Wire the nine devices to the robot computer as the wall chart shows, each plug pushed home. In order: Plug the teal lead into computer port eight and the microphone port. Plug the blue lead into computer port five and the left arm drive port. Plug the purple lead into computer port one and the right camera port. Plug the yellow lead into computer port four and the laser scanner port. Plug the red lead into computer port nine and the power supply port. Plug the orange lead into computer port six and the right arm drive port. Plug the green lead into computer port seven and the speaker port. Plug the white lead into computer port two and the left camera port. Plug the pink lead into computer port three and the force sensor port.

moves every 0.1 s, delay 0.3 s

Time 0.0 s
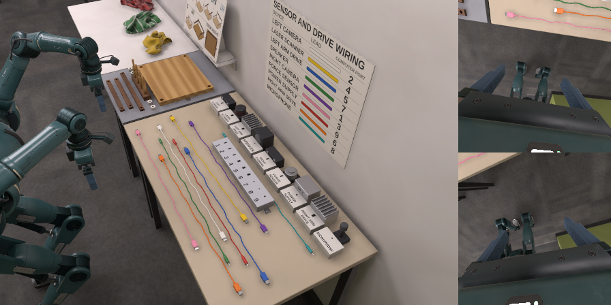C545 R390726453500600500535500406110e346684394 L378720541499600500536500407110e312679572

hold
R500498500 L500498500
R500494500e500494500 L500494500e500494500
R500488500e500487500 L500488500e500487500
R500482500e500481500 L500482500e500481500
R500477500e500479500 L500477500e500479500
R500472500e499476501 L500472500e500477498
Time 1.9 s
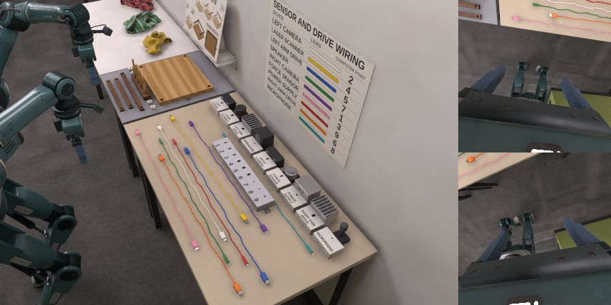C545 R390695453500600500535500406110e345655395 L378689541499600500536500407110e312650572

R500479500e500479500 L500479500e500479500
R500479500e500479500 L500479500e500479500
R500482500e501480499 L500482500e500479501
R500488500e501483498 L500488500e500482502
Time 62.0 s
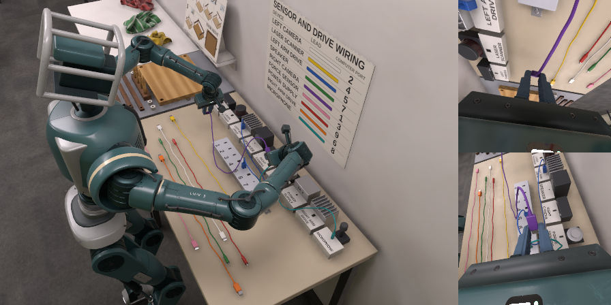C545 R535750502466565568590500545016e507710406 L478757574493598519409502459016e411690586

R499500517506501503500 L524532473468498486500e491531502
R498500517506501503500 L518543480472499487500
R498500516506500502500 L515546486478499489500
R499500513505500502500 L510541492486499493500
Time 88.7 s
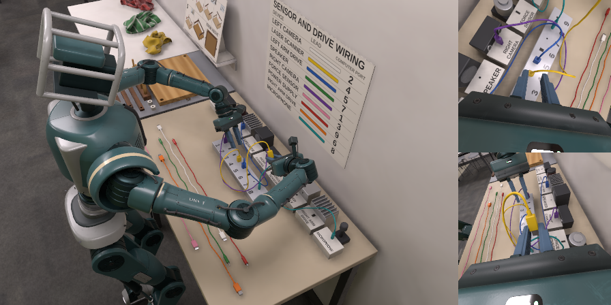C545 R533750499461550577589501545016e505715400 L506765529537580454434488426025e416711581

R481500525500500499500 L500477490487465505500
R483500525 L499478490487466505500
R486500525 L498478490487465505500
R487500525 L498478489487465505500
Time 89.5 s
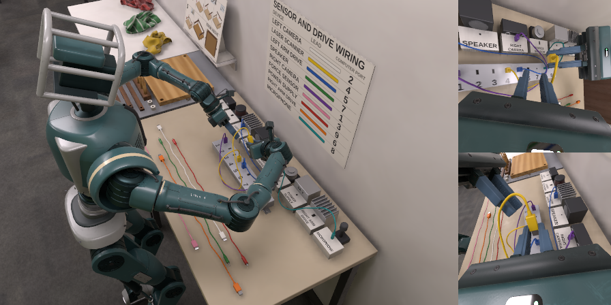C545 R518750519461550577589500545016e505716410 L505746521562575477524454415022e416707582

hold
hold
hold
hold
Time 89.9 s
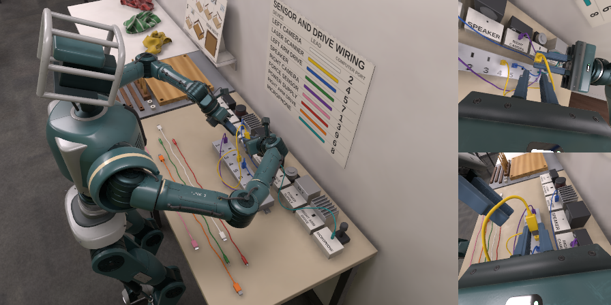C545 R516750522462550578590500544016e505716411 L505744519563576483539450423022e417707581

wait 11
L501500500
L505501501
L509501503
L515502505500499500500e506498497
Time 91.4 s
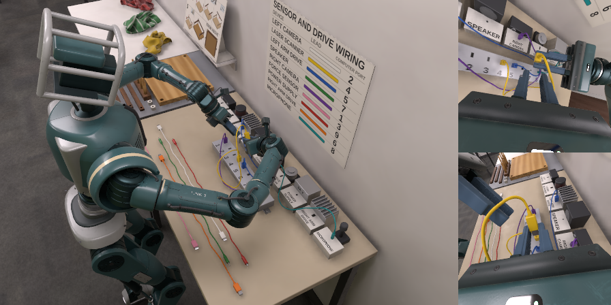C545 R516750522462550578590500544016e505716411 L505744519563576483539450423022e417707581

L518503506e508496496
L517505505e508500495
L513507503
L509507501
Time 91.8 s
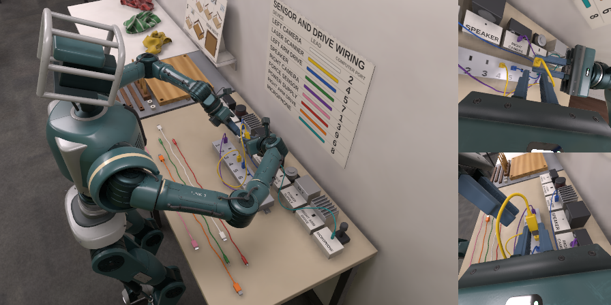C545 R516750522462550578590500544016e505716411 L510744521563575483539450423022e420706580

L506505499
hold
hold
hold
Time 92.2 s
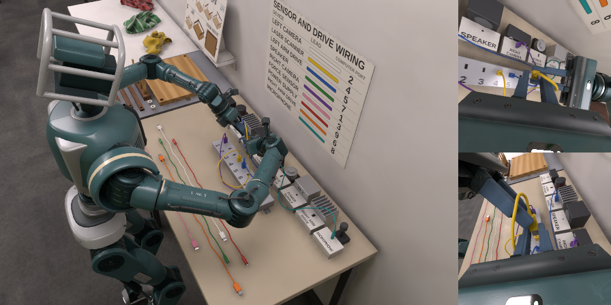C545 R516750522462550578590500544016e505716411 L515747522563575483539450423022e422707578

L500501501500500500478
hold
L500500500
hold
hold
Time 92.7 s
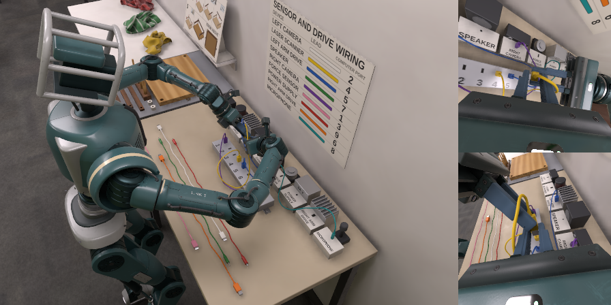C545 R516750522462550578590500544016e505716411 L515747522563575483539450423022e422708578

hold
hold
hold
hold
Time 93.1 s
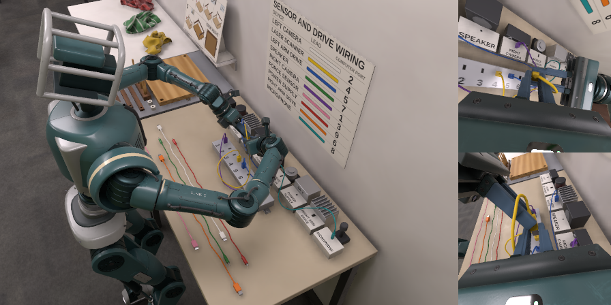C545 R516750522462550578590500544016e505716411 L515747522563575483539450423013e422708578

hold
R500500500500500500510
R500500500500500500509
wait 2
R502498497 L499498502
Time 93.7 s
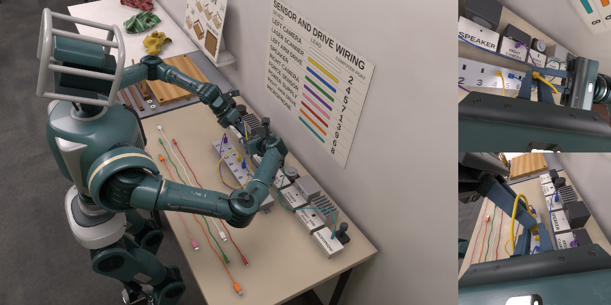C545 R516750522462550578590500544025e505716411 L515747521563575483539450423012e422708578

R505494491e502493493 L498494504
R506492479497500498500 L496492513501500501500
R506493464491500495500 L493492526504500502500
R501499451483499492500 L491496541506500503500
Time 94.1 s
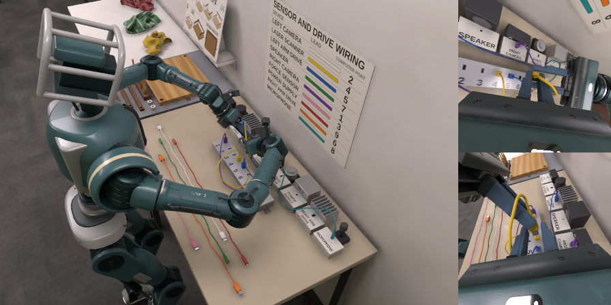C545 R517750521462550578590500544025e506715410 L515747522563575483539450423012e422707579

R496507443475499488500 L490502552508500504500e478489514
R491513439470500485500 L489506558509500504500e476489514
R490515438467500484500e498461477 L488508559509500504500
R490515437467499484500 L488507559509500505500
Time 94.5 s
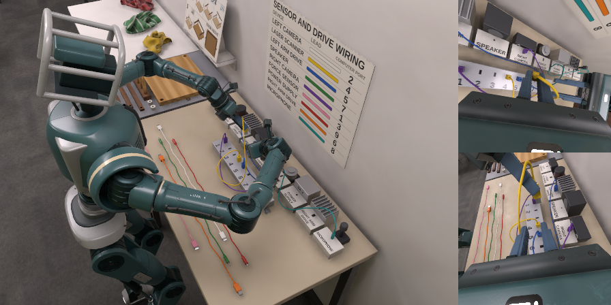C545 R518748505466565568590500544025e506705397 L512744534561578488541456420012e415704583

R490513436466499484500 L489508559509500505500
R490513435466500484495 L489508558509500505500
R491512435466500484500 L489508558509500505500
R491514436467499484500e500487504 L489507559509500504500
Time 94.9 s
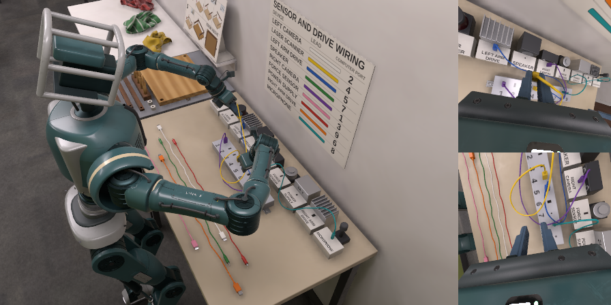C545 R513755476487596526589500545025e505692389 L507747562556583500543471414012e406701588

R491516437466499484500e502490508 L489509558509500504500
R492522442466499484500e506499519 L489517553510500504500e494501502
R494529451467500484500e510510533 L492529543510500505500e498503500
R495537459466499484500 L495540533509500504500
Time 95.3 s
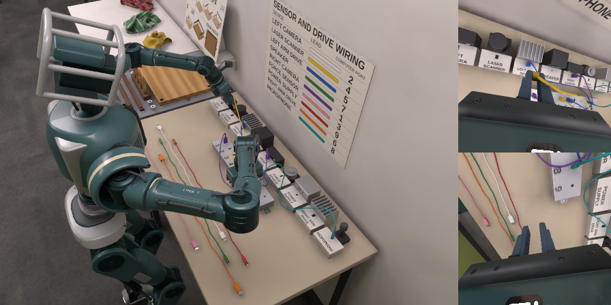C545 R510760453507599486590500545020e505686389 L503750583551586509544483412012e400701590

R496543467466499484500 L498547522506500503500
R497540475471499485500 L500543513504500502500
R498532481477499488500 L502533506
R498520488485499493500 L502519502
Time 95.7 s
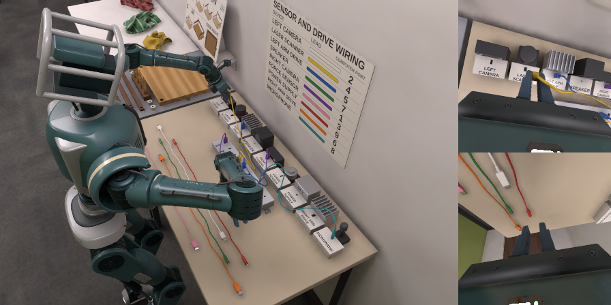C545 R508773434528578443590501544020e508694406 L500763600546587520544497410012e401704589

R499509494493500497500 L501508500
hold
L500500499
hold
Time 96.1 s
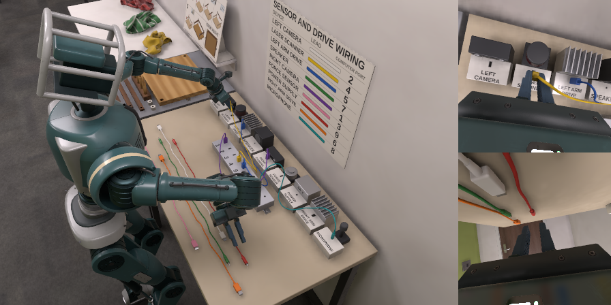C545 R507785427538553424589501545020e508706417 L500775603544587522544500410012e403708587

hold
L503503501501500499500
L506506502
L505509502
L503510501
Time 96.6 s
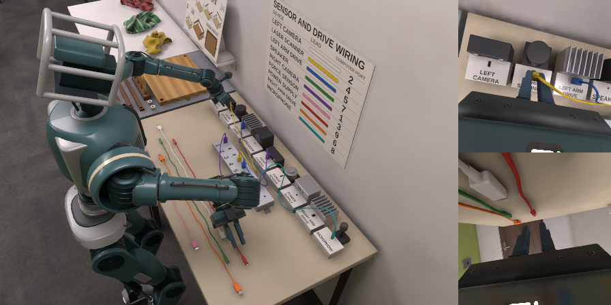C545 R507785426537553424590501544020e508706417 L501776603545586522544500410012e403709587

L501510501
L501509500
L502506500
L502505500
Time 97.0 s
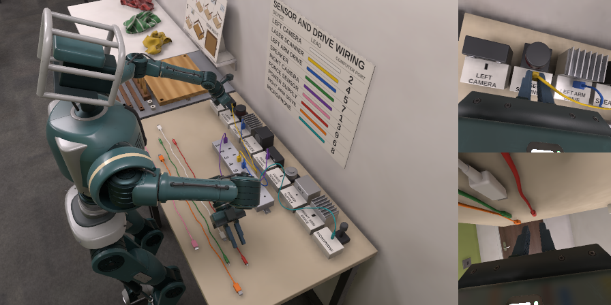C545 R507785426537553424590501544020e508706417 L502779603545586523544500410012e406711586

L500509500
L498513499
L497519498499500500500
L497525498
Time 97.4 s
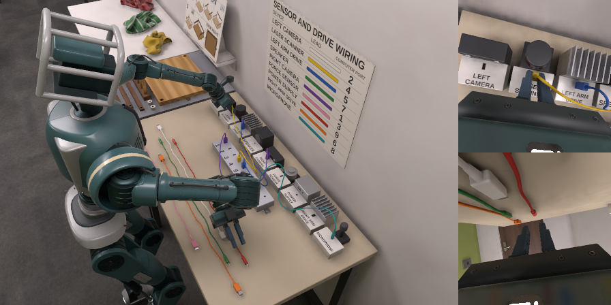C545 R507785426537553424590500544020e508706417 L502781604546586523545501411012e406712586

R500500501 L499518499
L501513500e507502497
L501509500e505500498
L500505500e502498500
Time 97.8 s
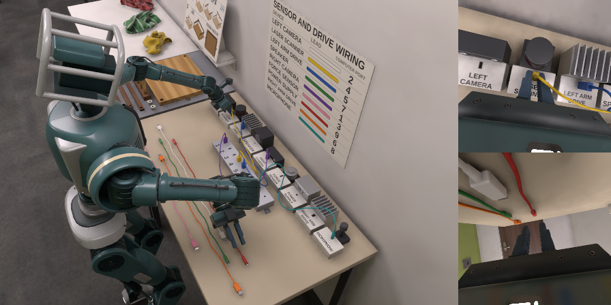C545 R507785426537553424590500544020e508706417 L502784603547585523545500411012e406713585

L500504500
hold
hold
hold
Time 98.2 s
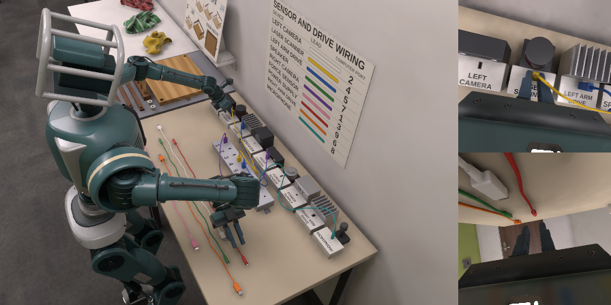C545 R507786426537553424590501544020e508706417 L502784604546586523545500411012e406712585

L500501500500500500500
hold
hold
hold
L500501500500500500510
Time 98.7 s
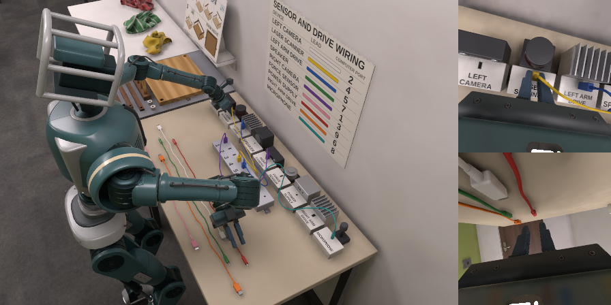C545 R507785426537553424590501544020e508706417 L502784604546586523545500411012e406712585

L500501500500500500508
hold
hold
L500499500
L496493498
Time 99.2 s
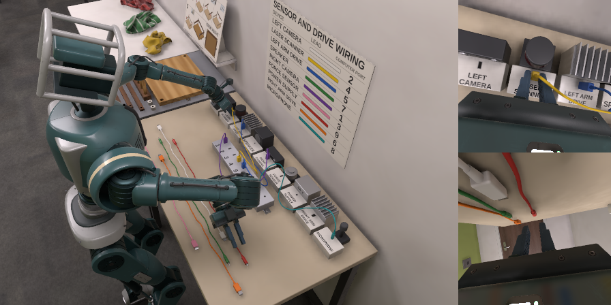C545 R507785427537553424590501544020e508706417 L502784604546586523545500411020e406712585

L489484495
L481471491
L476461488
L475453487501502503500
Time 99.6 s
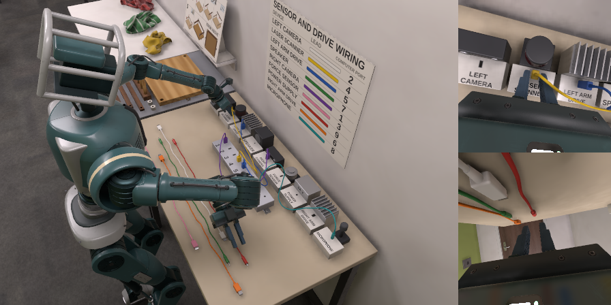C545 R507785427537553424590501544020e508706417 L500781603546586523545500411020e404711587

L477450487502505507500
L475460481504511514500e493477504
L468476474507516522500e500479502
L462489468509520528500
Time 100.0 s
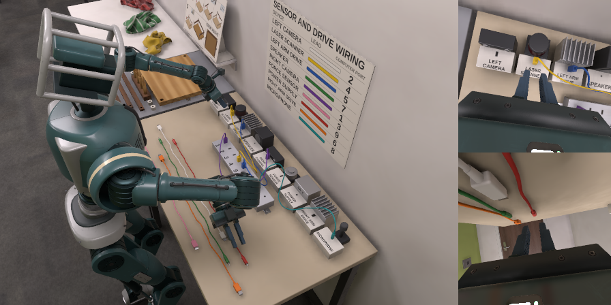C545 R507785426537553424590501544020e508706417 L489761597542588523540504409020e393703591

L460496466510522530500
L459499465510522530500
L458501465509522530500
L459504466509522530500e524494494
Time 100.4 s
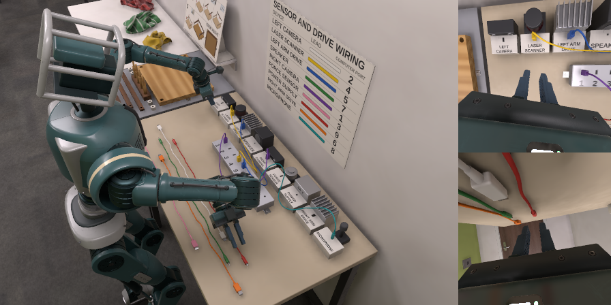C545 R507785427537553424590501544020e508706417 L474756583514595527507526404020e394696591

L461510467510522530500
L463516469510523530500e535499488
L465521471510522530500e542496484
L471528476510522530500e548497478
